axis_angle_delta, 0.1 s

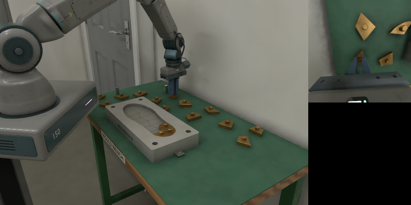R 405 486 807, 0 0 -100, -67 -74 0, 12. Base. Camera 531 -580 1231, -18 90 -40, 98 18 -4

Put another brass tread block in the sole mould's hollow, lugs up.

position: 0.0 0.0 0.0; gripper: 0.0
base: 0.0 0.0 0.0
